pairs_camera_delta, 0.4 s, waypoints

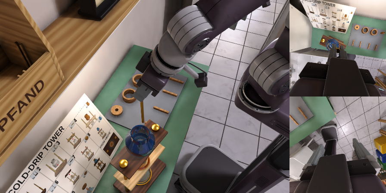R 440 -352 1074, -1 62 79, 67 -58 46, 94. L -9 -9 572, -40 47 79, 40 -68 61, 13. Base. Camera 959, 1 -61 -79

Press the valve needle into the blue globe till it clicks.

R: position x=+0 y=+0 z=+0 rotation rx=+0.1 ry=+0.1 rz=+0.0 | L: position x=-3 y=+29 z=-19 rotation rx=+4.2 ry=-2.0 rz=+0.9 grip=-6 | base forward=+0 left=+0 turn_left=+0.0
